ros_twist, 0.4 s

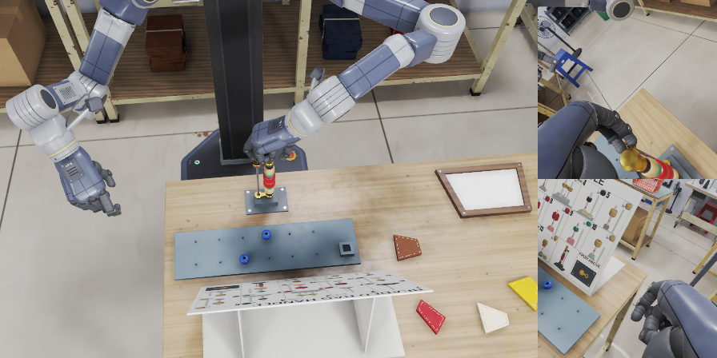R 528 -270 204, -9 33 -94, 97 26 0, 28, tips 16 17 107, 16 76 108, 6 44 74, -10 40 66, -22 39 59. L 443 56 194, 0 2 -100, 19 98 2, 35, tips 14 -22 124, 24 -72 125, 6 -72 125, -10 -39 62, -21 -39 57. Base. Camera 1102 -10 1101, -55 5 -83, 9 100 0

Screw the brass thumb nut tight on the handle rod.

right_twist: {linear: {x: 0.000, y: 0.000, z: 0.000}, angular: {x: 0.00, y: 0.00, z: 0.00}}
right_gripper: {position: 0.028}
right_thumb: {thumb_x: 0.000, thumb_y: 0.000, thumb_z: 0.000}
right_index: {index_x: 0.000, index_y: 0.000, index_z: 0.000}
right_middle: {middle_x: 0.000, middle_y: 0.000, middle_z: 0.000}
right_ring: {ring_x: 0.000, ring_y: 0.000, ring_z: 0.000}
right_little: {little_x: 0.000, little_y: 0.000, little_z: 0.000}
left_twist: {linear: {x: 0.000, y: -0.002, z: -0.002}, angular: {x: 0.01, y: -0.01, z: 1.53}}
left_gripper: {position: 0.035}
left_thumb: {thumb_x: 0.000, thumb_y: 0.000, thumb_z: 0.000}
left_index: {index_x: 0.000, index_y: 0.000, index_z: 0.000}
left_middle: {middle_x: 0.000, middle_y: 0.000, middle_z: 0.000}
left_ring: {ring_x: 0.000, ring_y: 0.000, ring_z: 0.004}
left_little: {little_x: 0.000, little_y: 0.001, little_z: 0.003}
cmd_vel: {linear: {x: 0.000, y: 0.000}, angular: {z: 0.000}}
